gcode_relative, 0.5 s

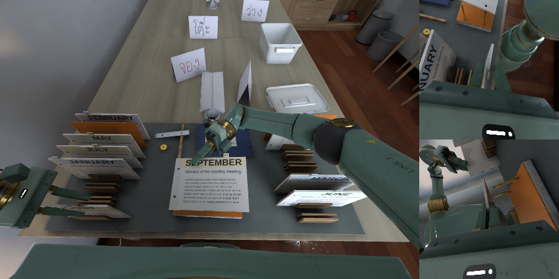R 375 51 874, -75 64 -16, 8 -16 -98, 5. L 232 313 912, 1 -64 -77, -100 -1 -1, 26. Base. Head 2 56. Camera 145 3 1342, 56 2 -83, 3 -100 0

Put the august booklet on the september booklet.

T1 G91 G1 X0.2 Y2.9 Z-18.7 A-0.2 B0.2 C-0.3 S0.0
T2 G91 G1 X-0.4 Y-0.3 Z-13.8
